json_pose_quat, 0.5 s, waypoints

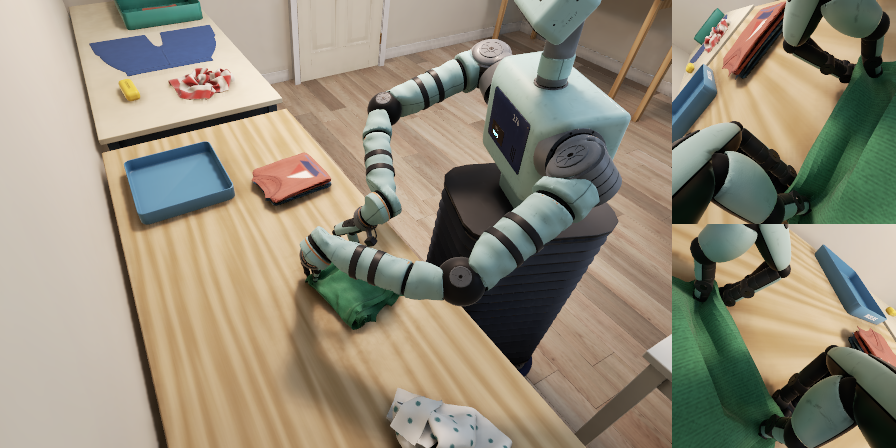R 477 57 17, -6 4 -100, 86 -51 -7, 2, tips 12 23 104, 18 38 104, 4 38 105. L 571 131 18, -2 7 -100, -35 93 8, 3, tips 13 -22 104, 18 -38 104, 3 -38 105. Base. Camera 596 814 851, -9 -71 -69, -99 11 1
{"right": {"position": [0.477, 0.057, 0.017], "rotation": [0.031, -0.869, -0.493, 0.016], "gripper": 0.002, "thumb": [0.012, 0.023, 0.104], "index": [0.018, 0.038, 0.104], "middle": [0.004, 0.038, 0.105]}, "left": {"position": [0.571, 0.131, 0.018], "rotation": [0.004, 0.177, -0.983, -0.038], "gripper": 0.003, "thumb": [0.013, -0.022, 0.104], "index": [0.018, -0.038, 0.104], "middle": [0.003, -0.038, 0.105]}, "base": [0.000, 0.000, 0.000]}

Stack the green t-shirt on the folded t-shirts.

{"right": {"position": [0.472, 0.063, 0.030], "rotation": [0.030, -0.869, -0.494, 0.016], "gripper": 0.000, "thumb": [0.018, 0.064, 0.081], "index": [0.014, 0.013, 0.086], "middle": [0.005, 0.024, 0.095]}, "left": {"position": [0.568, 0.138, 0.028], "rotation": [0.005, 0.177, -0.984, -0.036], "gripper": 0.000, "thumb": [0.019, -0.066, 0.080], "index": [0.013, -0.012, 0.086], "middle": [0.005, -0.024, 0.095]}}
